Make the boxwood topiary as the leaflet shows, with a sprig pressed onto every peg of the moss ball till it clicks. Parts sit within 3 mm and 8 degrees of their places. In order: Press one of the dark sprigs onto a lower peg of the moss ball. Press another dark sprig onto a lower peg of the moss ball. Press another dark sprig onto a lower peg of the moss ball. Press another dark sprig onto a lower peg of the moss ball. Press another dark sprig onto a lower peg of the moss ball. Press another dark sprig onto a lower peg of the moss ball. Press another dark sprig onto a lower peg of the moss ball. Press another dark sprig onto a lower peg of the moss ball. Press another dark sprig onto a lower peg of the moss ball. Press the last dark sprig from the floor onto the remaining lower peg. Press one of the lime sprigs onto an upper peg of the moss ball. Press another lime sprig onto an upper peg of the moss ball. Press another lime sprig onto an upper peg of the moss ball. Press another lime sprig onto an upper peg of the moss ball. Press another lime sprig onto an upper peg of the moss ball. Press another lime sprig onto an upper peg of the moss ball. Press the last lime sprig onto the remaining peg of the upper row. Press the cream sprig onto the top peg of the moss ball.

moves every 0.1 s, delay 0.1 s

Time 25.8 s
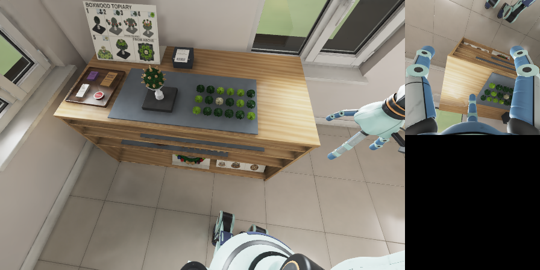C562 R610610309500600500405500531142t500418647i571541647m429541647e564505248 E518562

hold
B500501501
B502504504
B503509508
B505514513
B506518517
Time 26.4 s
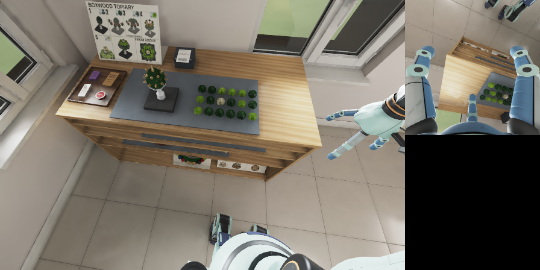C562 R609610309500600500405500531142t500418647i571541647m429541647e563505249 E518562

B508522520
B509525524
B510529527
B511532530
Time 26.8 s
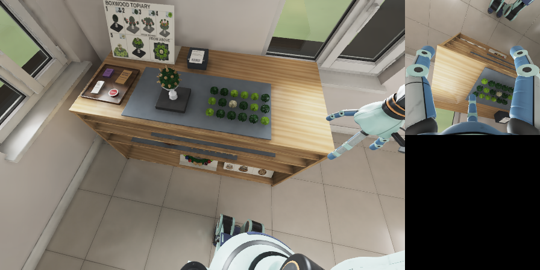C562 R609610309500600500405500531142t500418647i571541647m429541647e562505250 E518562

B511533531
B512536534
B512537535
B513538535
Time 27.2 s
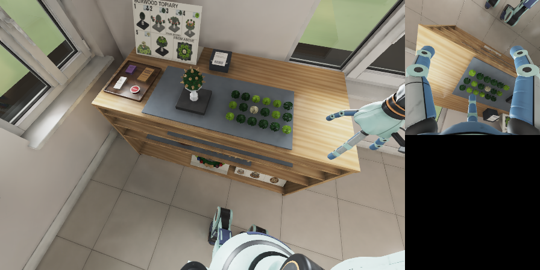C562 R610610309500600500405500531142t500418647i571541647m429541647e562505250 E518562

B513538536
B512538536
B512537535
B512536534
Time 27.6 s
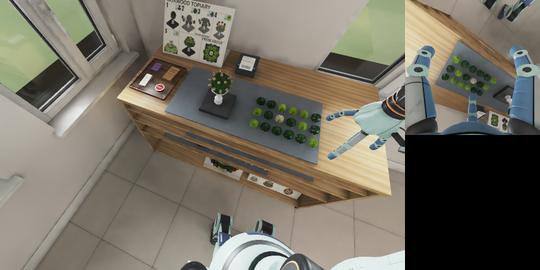C562 R610610309500600500405500531142t500418647i571541647m429541647e562505250 E518562

B512534532
B511532530
B510529527
B509526524
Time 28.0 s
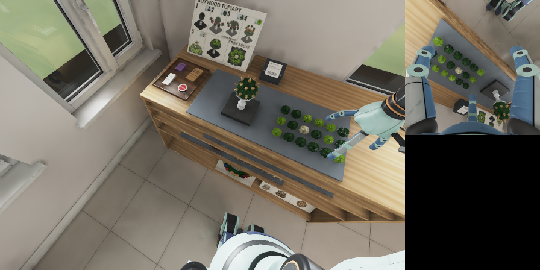C562 R610610309500600500405500531142t500418647i571541647m429541647e563505249 E518562

B508522521
B506518517
B505514514
B504510510
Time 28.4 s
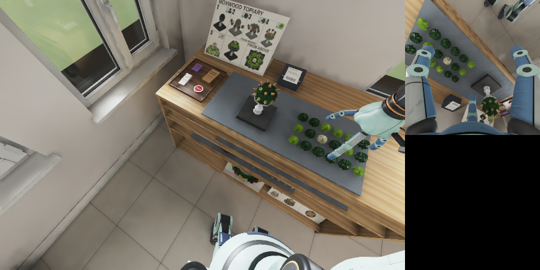C562 R610610309500600500405500531142t500418647i571541647m429541647e564505248 E518562

B502506505
hold
hold
hold
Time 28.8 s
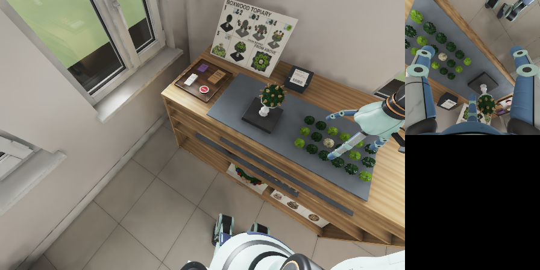C562 R610610309500600500405500531142t500418647i571541647m429541647e565505248 E518562

hold
hold
hold
hold
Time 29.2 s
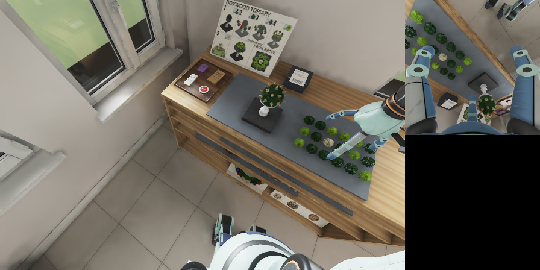C562 R610610309500600500405500531142t500418647i571541647m429541647e565505248 E518562

E499499
E484492
E455477
E421459
E396446
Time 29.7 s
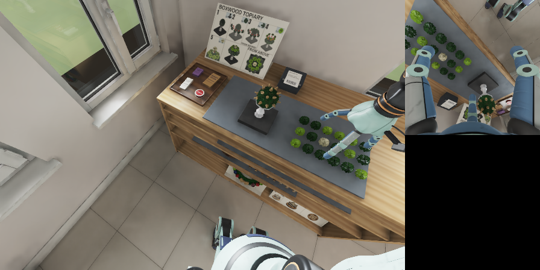C559 R601611319500600500402500521142t500418647i571541647m429541647e563506254 E512559

E387441
E396446
E425461
hold
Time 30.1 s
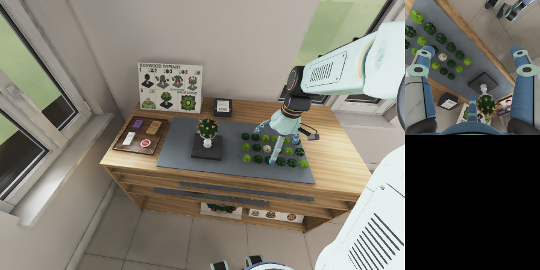C545 R553615352500600500403500475142t500418647i571541647m429541647e547510276 E486545

hold
hold
hold
hold
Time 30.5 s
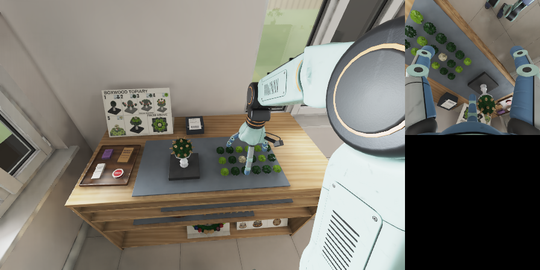C542 R541616356500600500406500466142t500418647i571541647m429541647e543511280 E480542

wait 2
R498502507500502500500
R496504514500505500500t500501500i499500500m501500500
R494507522500508500500t500506502i493496503m507496503
R492510530500511500500t500504500i496498500m504498500
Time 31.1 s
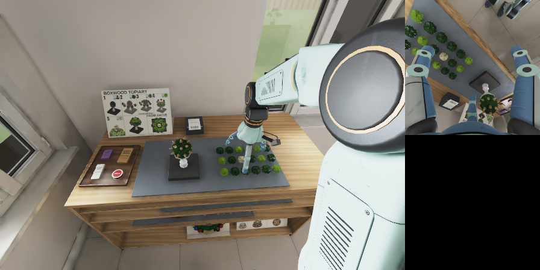C542 R540617360500600500404500471142t500419647i570541647m430541647e542513285 E480542

R489513537500515500500t500504499i497498499m503498499
R488516541500517500500t500507499i495497498m505497498
R488517542501518500500t500504501i496497501m504497501
R488518540501518500500t500513502i483490503m517490503
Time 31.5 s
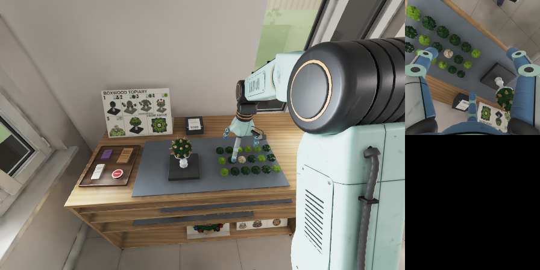C542 R535623376500600499400500493130t500427647i563536647m437536647e540522301 E480542

R489517536501518500500t500506500i493496500m507496500
R490517534501518500500t500507498i494497498m506497498
R491517531501518501500t500504499i496498498m504498498
R491518530501519501500t500506499i493496499m507496499
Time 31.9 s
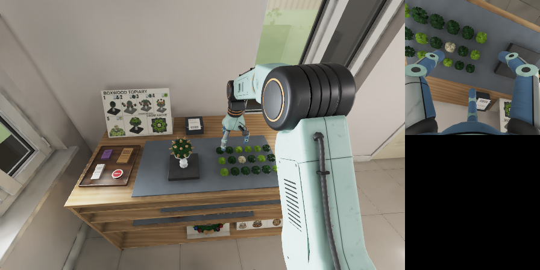C542 R530631391501600499402501520108t500436647i553531647m447531647e538534314 E480542

R492518527501518500500t500508500i491495500m509495500
R493518524501518500500t500509500i490494500m510494500
R493520522501518500500t500509500i490494500m510494500
R494520519501518500500t500507500i496498500m504498500
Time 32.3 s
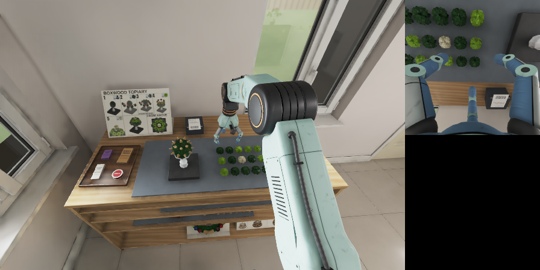C542 R527639403500600499412501547086t500446647i543525647m457525647e536546324 E480542

R495519517501518500500t500507500i496498500m504498500
R496519515501518500500t500504500
R497520514501518500500t500505500
R497520511501517500500i495497499m505497499
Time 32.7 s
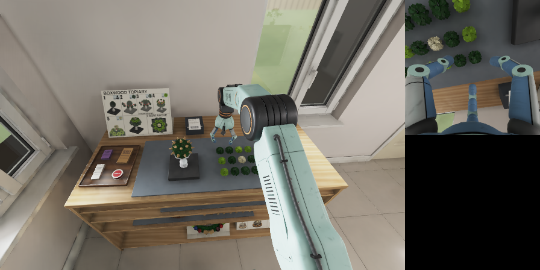C542 R525647410500600500427501569074t500453647i538522647m462522647e535556330 E480542

R498519508500515500500t500511498i486492497m514492497
R499517505500510501500t500501500i501500500m499500500
R499517503501505501500
R499516502501502500500t500496501i507504501m493504501
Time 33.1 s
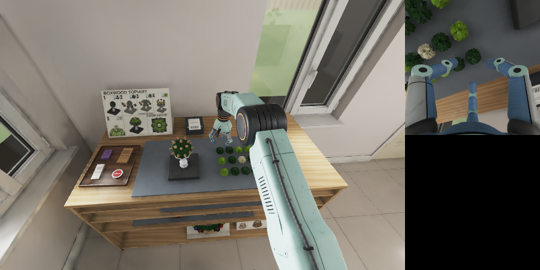C542 R524655413500600499442500582060t500459646i532519646m468519646e535563333 E480542

R500510501
hold
R500500500
hold
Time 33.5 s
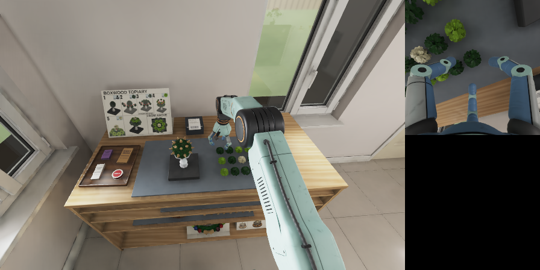C542 R524659414500600500443500582069t500457647i537521647m463521647e535564334 E480542

R500501500
R500503500
R500506500t500501500i499499500m501499500
R500510499t500505499i494497499m506497499
R500514499t500504500i497498500m503498500
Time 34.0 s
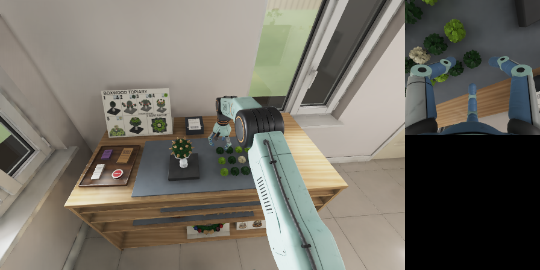C542 R524661414500600500443500582068t500457647i537521647m463521647e535565334 E480542

R500518500t500510498i489493497m512494497
R500520501t500500501i500500501m500500501
R500519501t500499501i501501501
R500516500t500497501
